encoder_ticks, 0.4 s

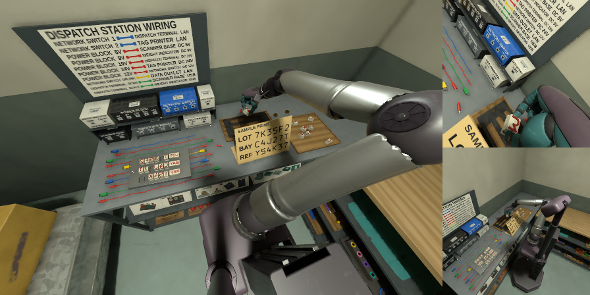R joints 93 29 75 105 1 38 -51, 485 -163 294, 5 0 -100, 92 38 5, 12, tips 15 28 124, 15 66 125, 7 45 63, -10 42 56, -22 41 51. Torso joints 758. Base. Camera 9 129 772, 54 -18 -82, -32 -95 0
3108,2377,2900,3246,2061,2475,1468,12,15,28,124,15,66,125,7,45,63,-10,42,56,-22,41,51,758,0,0,2048

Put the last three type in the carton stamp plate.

2941,2494,3001,3234,2015,2616,1290,0,16,45,120,17,49,120,7,45,63,-10,42,56,-21,41,51,758,0,0,2048
